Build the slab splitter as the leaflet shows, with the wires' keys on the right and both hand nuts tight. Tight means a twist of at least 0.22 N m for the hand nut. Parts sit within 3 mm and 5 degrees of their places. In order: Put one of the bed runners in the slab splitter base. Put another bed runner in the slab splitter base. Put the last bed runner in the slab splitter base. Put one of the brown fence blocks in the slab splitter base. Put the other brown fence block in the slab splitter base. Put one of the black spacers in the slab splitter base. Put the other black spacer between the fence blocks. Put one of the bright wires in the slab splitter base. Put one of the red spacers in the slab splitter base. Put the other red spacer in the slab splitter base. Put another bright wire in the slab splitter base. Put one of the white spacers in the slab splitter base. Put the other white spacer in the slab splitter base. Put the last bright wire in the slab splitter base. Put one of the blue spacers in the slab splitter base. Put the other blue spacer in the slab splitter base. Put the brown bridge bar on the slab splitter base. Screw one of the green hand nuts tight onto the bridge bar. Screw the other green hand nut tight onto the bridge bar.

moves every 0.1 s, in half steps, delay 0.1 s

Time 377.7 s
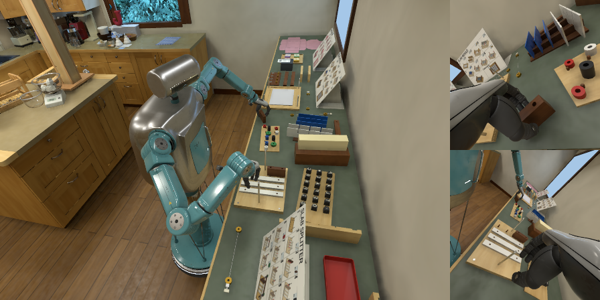C539 R509693437501600501550498586032t515523625i521571626m504570625e448683388 L545744648500600500402500481036t515479624i521427625m504428625e468648640

R452514415499510502500
R456516417499510502500
R458520418499510502500
R457522415498510499500
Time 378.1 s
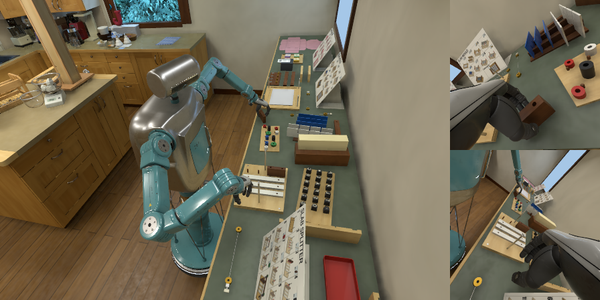C539 R499696419500600501557499582032t515523625i521571626m504570625e428679380 L544744648500600500402500481036t515479624i521427625m504428625e468648640

R459526416498510499500
R463526422497510501500e432468496
R476518450499508502500
R491510481
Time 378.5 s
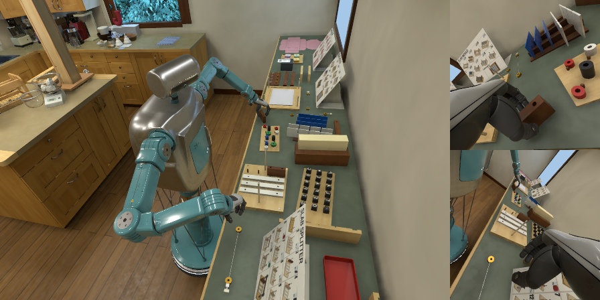C539 R491701402501600500563500578032t515523625i521571626m504570625e410670377 L544744648500600500402500481036t515479624i521427625m504428625e468648640

hold
hold
hold
hold
hold
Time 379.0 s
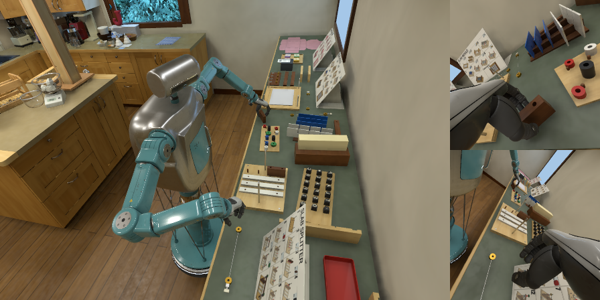C539 R490702402500600500563500577032t515523625i521571626m504570625e409670378 L545744648500600500402500481036t515479624i521427625m504428625e468648640

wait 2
Lt500499500i500501500m500502500
Lt500496500i500504500m500505500
hold
Lt500496500i500504500m500505500
Lt500497500i500504500m500505500
Lt500497500i500504500m500505500
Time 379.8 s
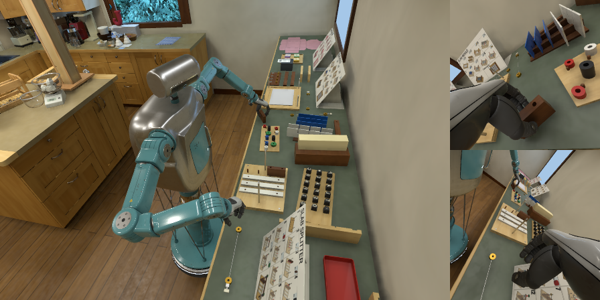C539 R490702402500600500563500577032t515523625i521571626m504570625e409670378 L545744648500600500402500481028t515475624i521431625m504433625e468648640

Lt500497500i500504500m500505500
Lt500497500i500504500m500505500
Lt500497500i500504500m500505500
Lt500499500i500505500m500505500
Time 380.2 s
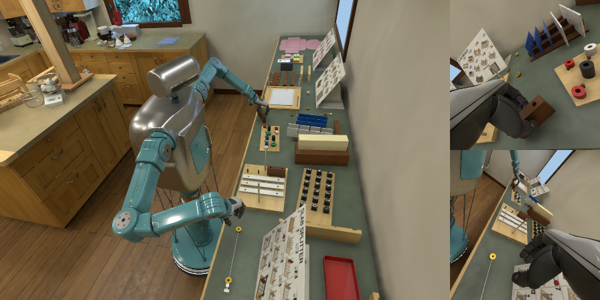C539 R490702402500600500563500577032t515523625i521571626m504570625e409670378 L545744648500600500402500481020t515473624i521436625m504439625e468648640

Lt500501500i500505500m500500499
Li500505500
Lt500496499i500501499m501502499
Lt501487497i500505498m501506499
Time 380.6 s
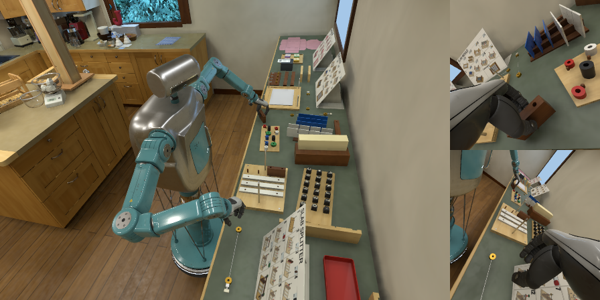C539 R490702402500600500563500577032t515523625i521571626m504570625e409670378 L545744648500600500402500481018t515474624i521441626m504440625e468648640

Lt502479494i500509496m501508498
Lt502478493i499512495m500508497
hold
Lm500509497
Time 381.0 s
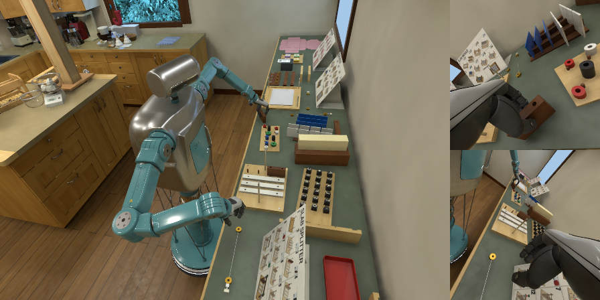C539 R490702402500600500563500577032t515523625i521571626m504570625e409670378 L545744648500600500402500481014t515471624i521441625m505441625e468648640

hold
hold
L499474497
L501448494
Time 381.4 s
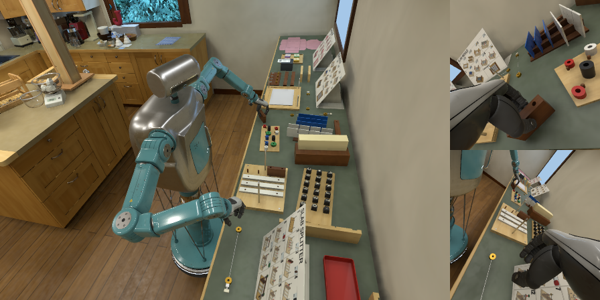C539 R490702402500600500563500577032t515523625i521571626m504570625e409670378 L545744648500600500402500481014t515471624i520441625m504442626e468648640

L500434485
L501438474
L500444465500504500500
L499452458500508500500
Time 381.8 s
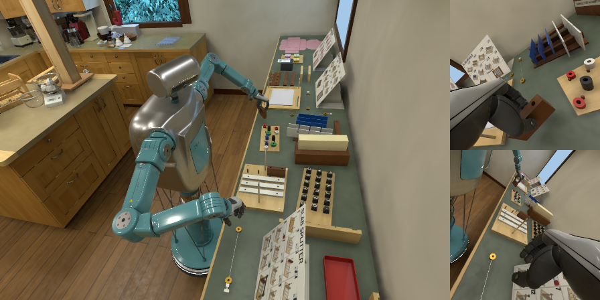C539 R490702402500600500563500577032t515523625i521571626m504570625e409670378 L545732645500600500402500481014t516471624i520441625m504442626e464640640

L497460448500518500500
L496466441500530500500t501480494m500509495
L495474438499536502500e495482496
L495478438499536502500
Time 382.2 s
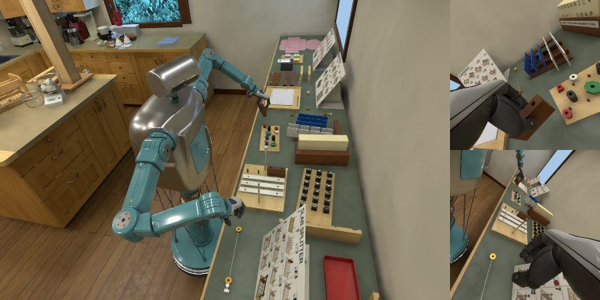C539 R490702402500600500563500577032t515523625i521571626m504570625e409670378 L544723634500600501400500494014t516471624i520441625m504442626e462633639

L495482437498536499500
L495486437498536499500
L494490436500536500500
L493492433500536500500
